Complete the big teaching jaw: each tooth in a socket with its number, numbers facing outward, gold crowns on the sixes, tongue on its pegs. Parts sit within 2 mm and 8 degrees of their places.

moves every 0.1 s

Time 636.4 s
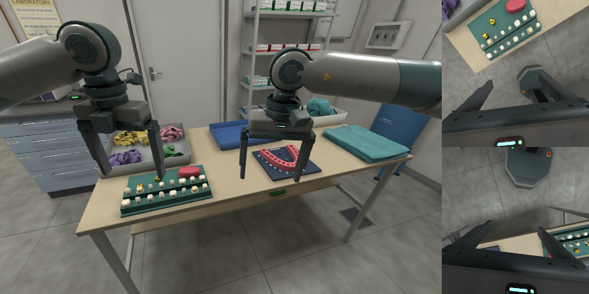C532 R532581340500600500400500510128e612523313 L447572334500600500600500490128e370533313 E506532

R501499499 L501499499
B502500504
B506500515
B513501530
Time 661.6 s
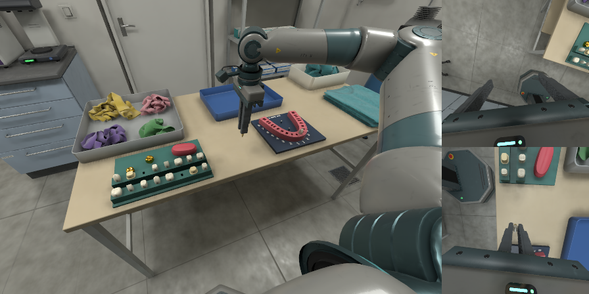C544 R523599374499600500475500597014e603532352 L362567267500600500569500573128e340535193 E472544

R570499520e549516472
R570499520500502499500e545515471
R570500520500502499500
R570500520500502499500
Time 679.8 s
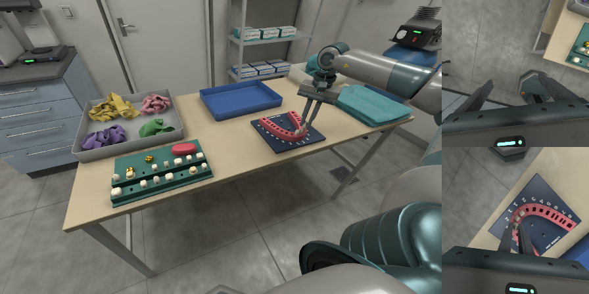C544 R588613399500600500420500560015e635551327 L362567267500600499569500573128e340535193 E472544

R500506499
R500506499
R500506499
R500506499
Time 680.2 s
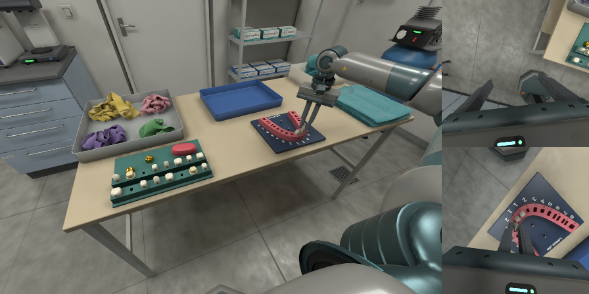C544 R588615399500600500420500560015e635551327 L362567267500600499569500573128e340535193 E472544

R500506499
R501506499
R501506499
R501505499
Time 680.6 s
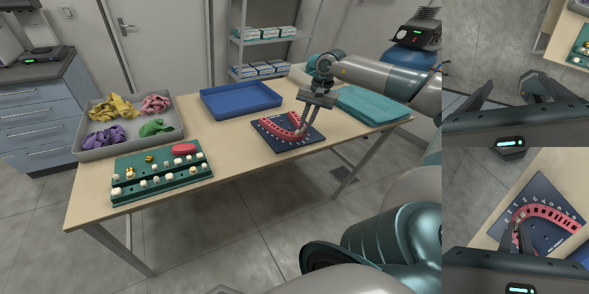C544 R588618399500600500420500560015e635552327 L362567267500600499569500573128e340535193 E472544

hold
hold
R500501499500500500514
R500501499500500500508
hold
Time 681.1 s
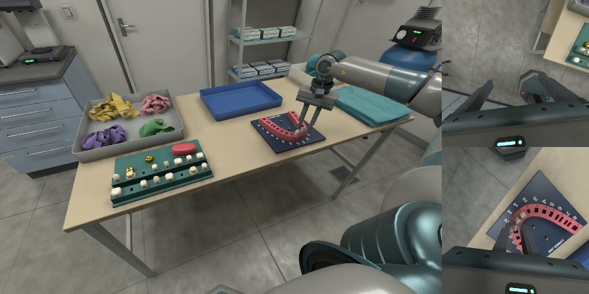C544 R588619399500600500420500561023e635552327 L362567267500600500569500573128e340535193 E472544

R500494499e498496501
R499486499e497494502
R497476498500501500500
R495468496500502500500
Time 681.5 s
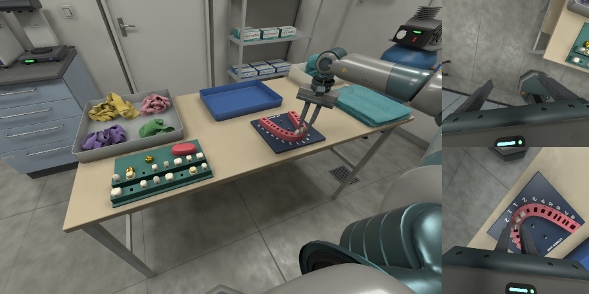C544 R588617399500600500420500561023e635551327 L362567267500600499569500573128e340535193 E472544

R484468491500503500500
R469474485500505500505
R453484480500506500500
R442492478499507500497
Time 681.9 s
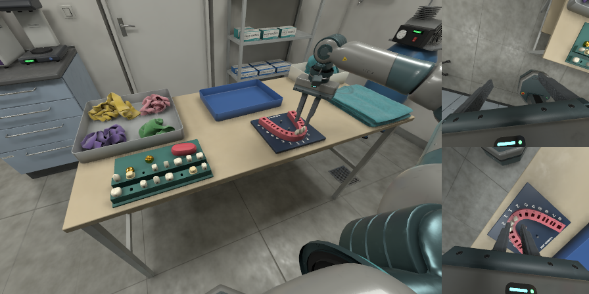C544 R579607395500600501424500565028e633549329 L362567267500600499569500573128e340535193 E472544

R437496477499507500500e478489523
R435497478500507500500
R434497478500507501500
R433499476500508501500
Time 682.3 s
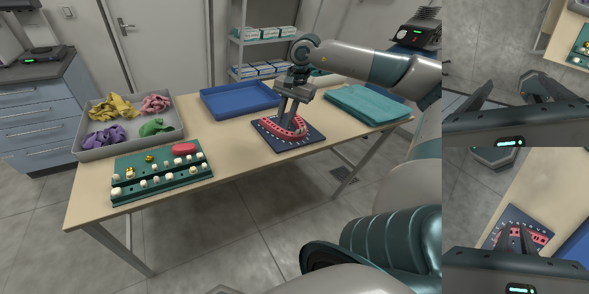C544 R558605388501600501429500571025e626545337 L362567267500600499569500573128e340535193 E472544

R431500474499508501500
R431499473500508501500
R432498473500507501500e455487531
R433498474500507501500e452486530
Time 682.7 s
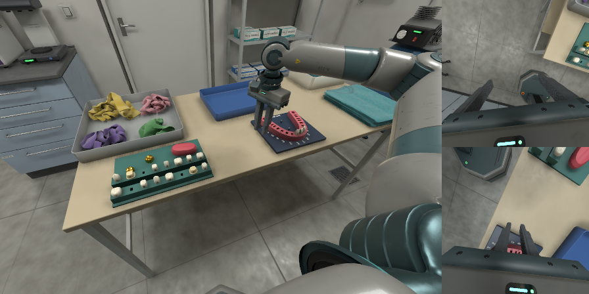C544 R535606380501600501436500577025e614542347 L362567267500600499569500573128e340535193 E472544

R433499476499507501500e450486529
R433499477499508501500
R432499477500508501500
R432498476500508501500
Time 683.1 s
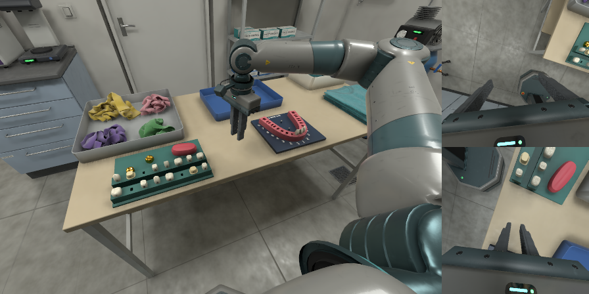C544 R512606372501600500443500582025e596538357 L362567267500600499569500573128e340535193 E472544

R433498475500507501500e438489521
R435498475500507501500
R435498475500507500500
R435498475500507501500
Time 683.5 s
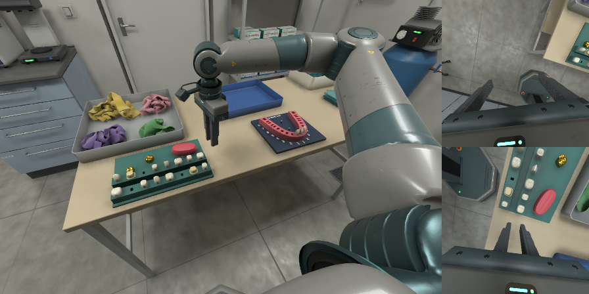C544 R490605365501600500450500587025e575534363 L362567267500600499569500573128e340535193 E472544

R434497475500507501500
R435497475500508501500e431492504
R438498476500508501500
R442501479500507501500
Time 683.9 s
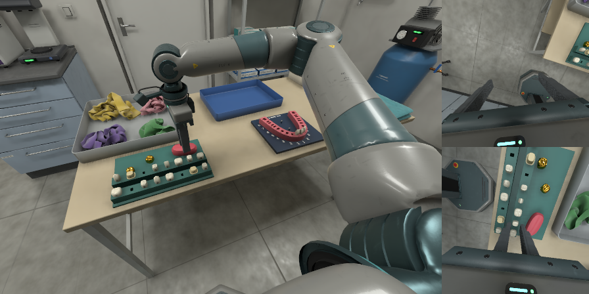C544 R468605357501600500458500591025e552531365 L362567267500600499569500573128e340535193 E472544

R451505483500505501500
R463510487500504501500
R476512492
R488513497
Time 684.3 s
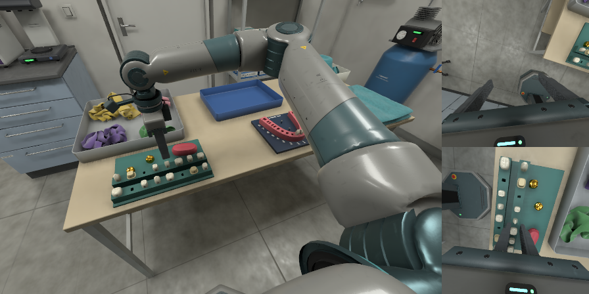C544 R455607352501600500463501593025e538533365 L362567267500600500569500573128e341535193 E472544

R496511499
R500509500
R501506499
R501505499
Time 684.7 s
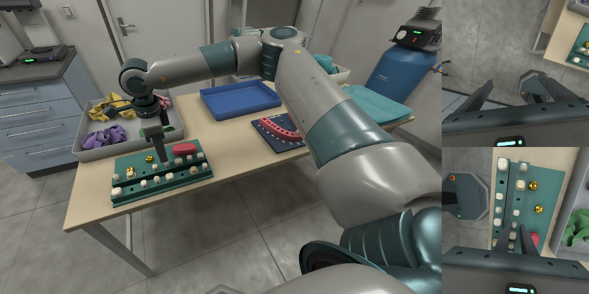C544 R453611352500600500464500593025e536535365 L362567267500600500569500573128e341535193 E472544

hold
R502501499
hold
hold
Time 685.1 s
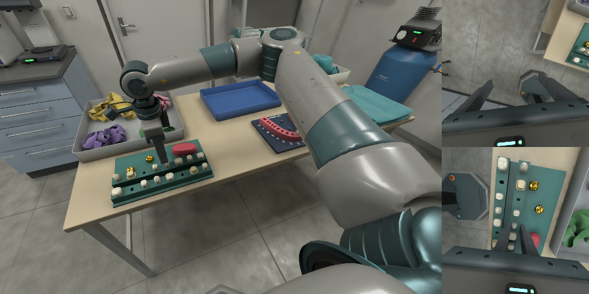C544 R453612352500600500464500593025e536535365 L362567267500600500569500573128e341535193 E472544

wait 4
R502500500
hold
hold
hold
R502503499500501500500
R503509498
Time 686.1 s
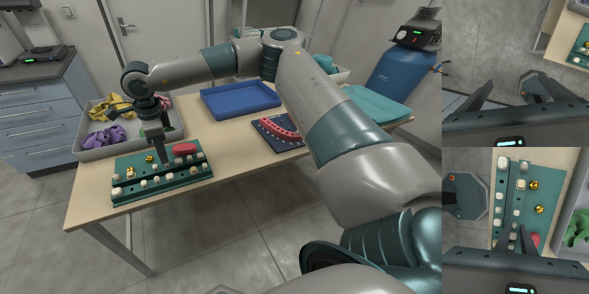C544 R453612352500600500464500593025e537535365 L362567267500600500569500573128e341535193 E472544

R504517498
R504523499
R503520500
R502514500
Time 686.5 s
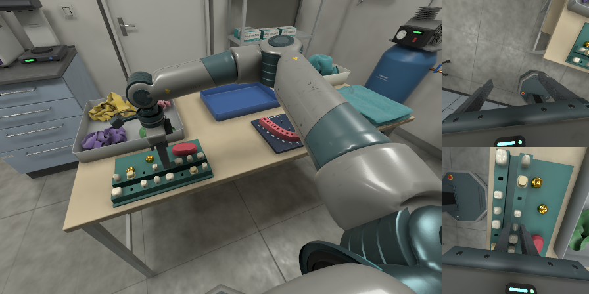C544 R454619351500600500464500593025e537539366 L362567267500600500569500573128e341535193 E472544

hold
hold
hold
R502499500500500500475
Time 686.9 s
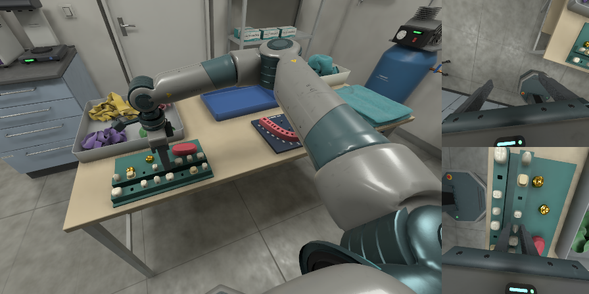C544 R454621351500600500464500593025e537540366 L362567267500600500569500573128e341535193 E472544

hold
hold
R501499499
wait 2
R501492499
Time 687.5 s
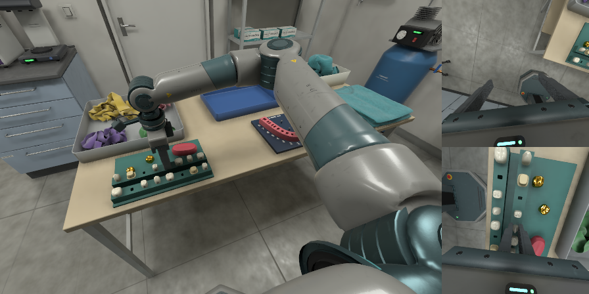C544 R454620351500600500464500593015e537540366 L362567267500600500569500573128e341535193 E472544

R501483499
R502469499500501500500e501480497
R504460499500503500500
R513455503500504500500
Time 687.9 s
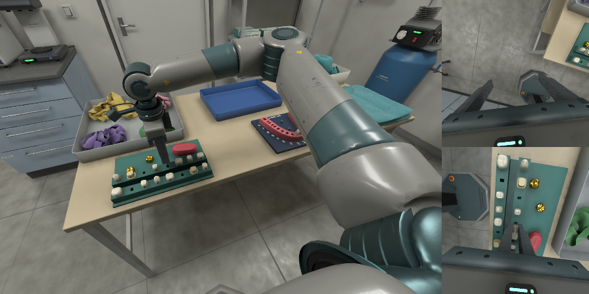C544 R454611351500600500466500594015e538535365 L362567267500600500569500573128e341535193 E472544

R524457508500506500500
R540467513500507500500
R554477516500508500500
R563487519500508500500
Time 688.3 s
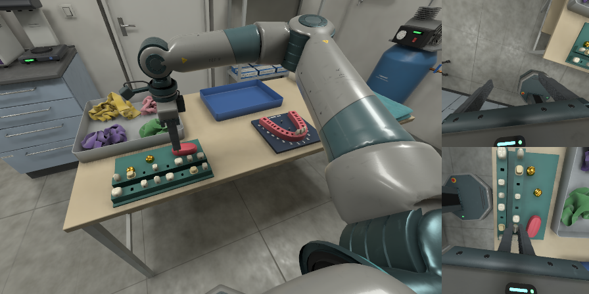C544 R467600356500600500474500596015e550529365 L362567267500600500569500573128e341535193 E472544

R567493521500509500500e565502497
R568498522500509499500e566503494
R569499522499509499500e566504490
R568498522499509499500
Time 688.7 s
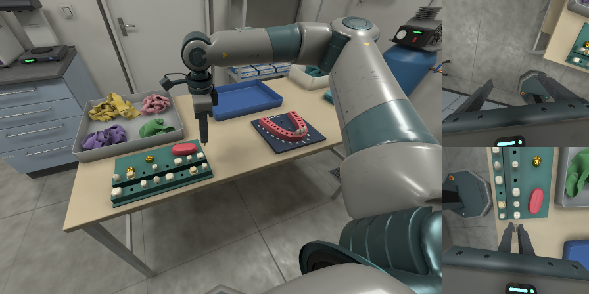C544 R489599363500600500484500599015e572530363 L362567267500600500569500573128e340535193 E472544

R568496523500509500500
R568496524500509499500
R569496525500508499500
R570496525500508499500e555510477
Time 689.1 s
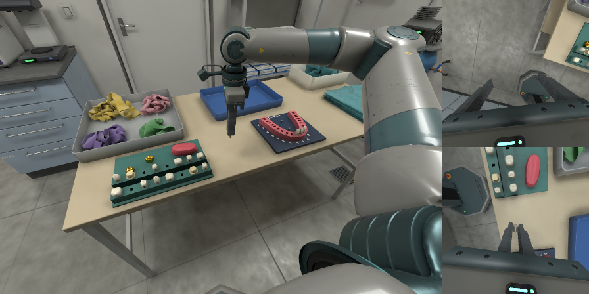C544 R509598370500600500493500600015e593533357 L362567267500600500569500573128e340535193 E472544

R571497524500509500500e554511474
R570498523500509500500e550511473
R568500523500509499500e546512473
R567500524501509499500
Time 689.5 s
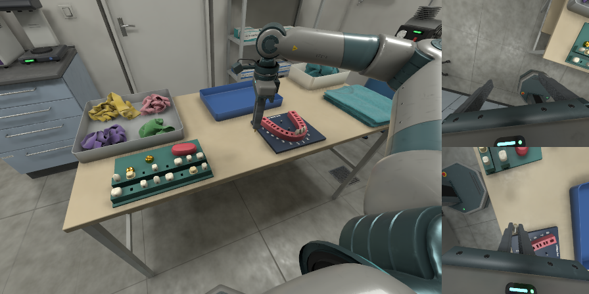C544 R535598380499600499504501600015e612537348 L362567267500600500569500573128e340535193 E472544

R567500525501509499500
R568501525501509499500
R569503525500508499500
R566506523500508499500
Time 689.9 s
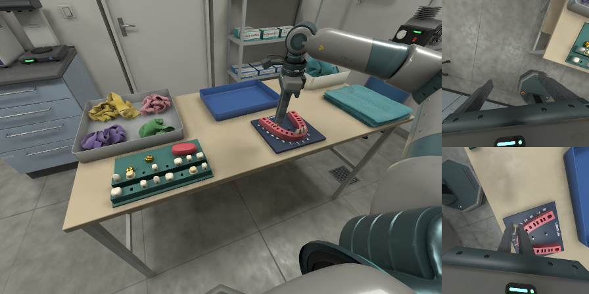C544 R557599388500600499514501599015e624542339 L362567267500600500569500573128e340535193 E472544

R560508521500508499500
R547512516501507499500
R533516510501505500500
R519517505
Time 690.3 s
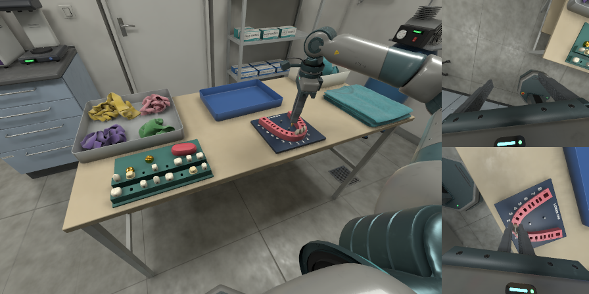C544 R572603393500600500521500598015e630546333 L362567267500600500569500573128e340535193 E472544

R509515501
R504512499
R502511498
R501509498
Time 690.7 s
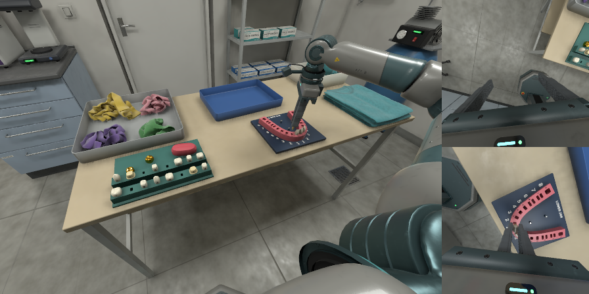C544 R574608394500600500522500598015e632548331 L362567267500600499569500573128e340535193 E472544

R500509497
R500507497
R500505497
hold
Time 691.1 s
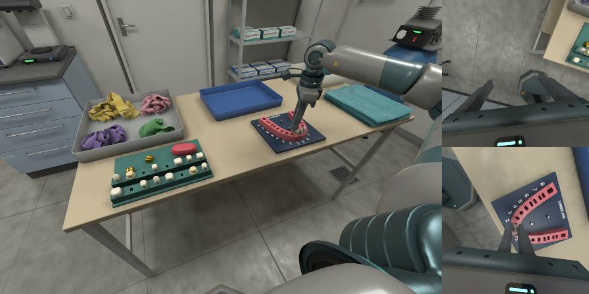C544 R574610393500600500522500598015e632549331 L362567267500600499569500573128e340535193 E472544

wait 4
R499499499
hold
hold
hold
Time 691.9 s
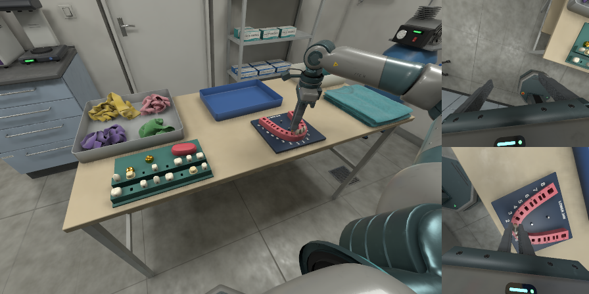C544 R574610393500600500522500598015e632549331 L362567267500600499569500573128e340535193 E472544

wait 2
R502501500
R503503500500501500500
R503505500
R502506500
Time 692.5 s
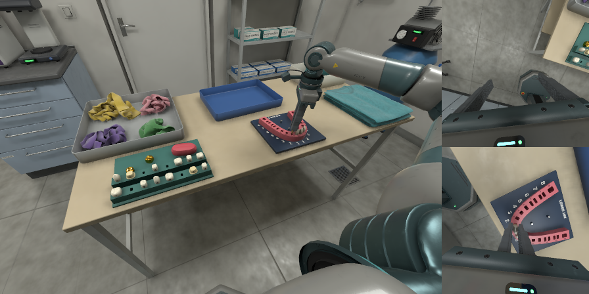C544 R574612393500600500522500597015e632549331 L362567267500600499569500573128e340535193 E472544

R501506500
R500506499
R500506499e499496500
R500506499e499496501
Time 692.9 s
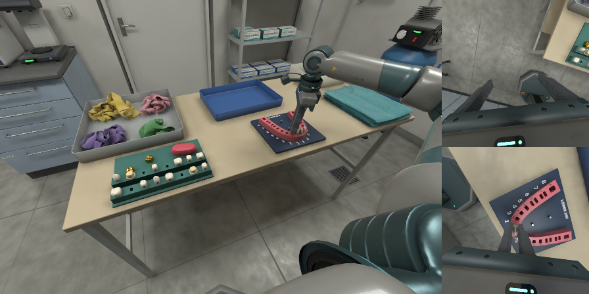C544 R574614393500600500523500597015e632549330 L362567267500600499569500573128e340535193 E472544

R500506500e499497501
R500506499e499500501
R500507499e499503502
R500506500
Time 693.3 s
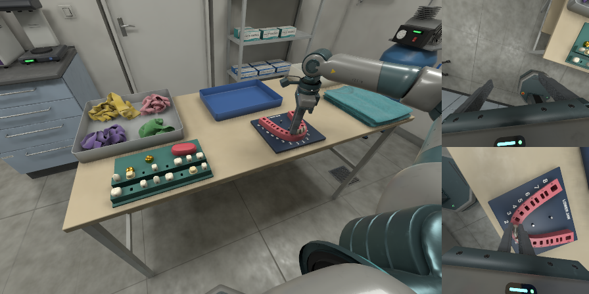C544 R575617393500600500522500597015e632549331 L362567267500600500569500573128e340535193 E472544

R500506500
R500506500
R500505500
hold
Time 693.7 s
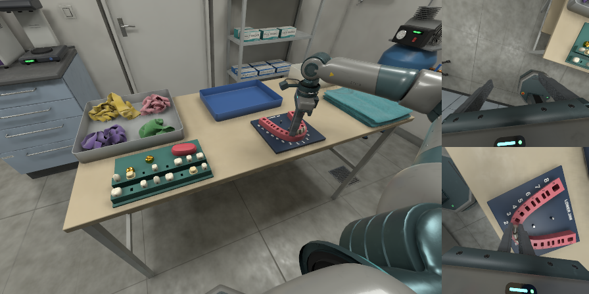C544 R575619393500600500522500597015e632550331 L362567267500600500569500573128e340535193 E472544

hold
R500499499
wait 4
R500499499500500500515
R500499500500500500507
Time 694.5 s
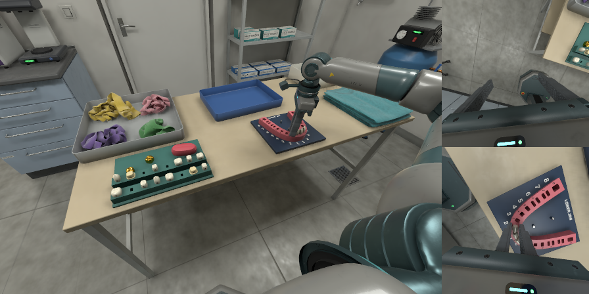C544 R575619393500600500522500597030e632550330 L362567267500600499569500573128e340535193 E472544

hold
hold
R500497499
R499491499
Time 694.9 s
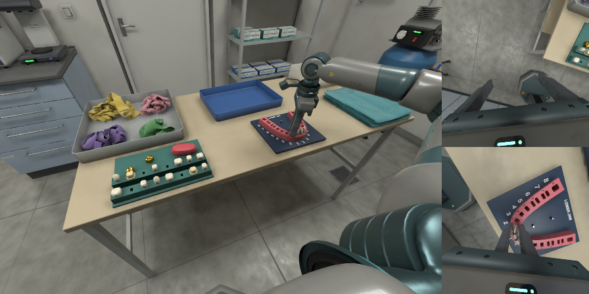C544 R575619393500600500522500597022e632550331 L362567267500600499569500573128e340535193 E472544

R498482498500499500500
R497472497500498500500
R490469493500497500500
R477474488500495500500
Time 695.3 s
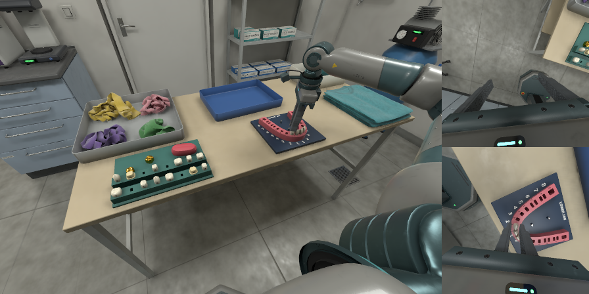C544 R572610392500600500520500598022e632548331 L362567267500600499569500573128e340535193 E472544

R462483482500494500507
R449490476500493500500
R441493472500493500500e477487522
R438495470500492500500e474487524
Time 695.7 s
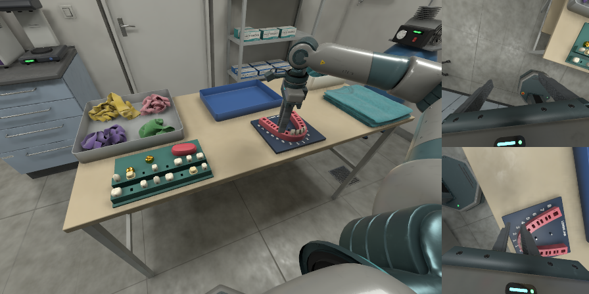C544 R558607386500600500514500599029e627546336 L362567267500600499569500573128e340535193 E472544

R438496469500492500500
R439497469500492500500
R439497469499492500500
R437498471499492501500e456488530
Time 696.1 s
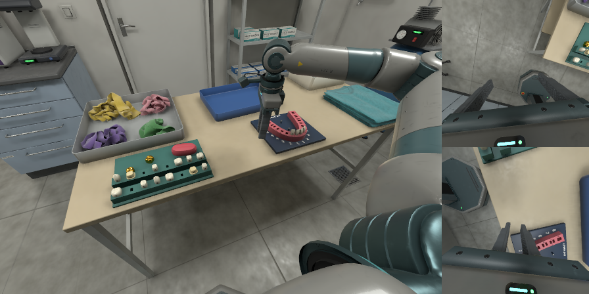C544 R535606375501600500503500600029e616542345 L362567267500600499569500573128e340535193 E472544

R436499472499492501500e452487530
R437500473500492501500e451487528
R438499472500492501500
R440499469500492501500
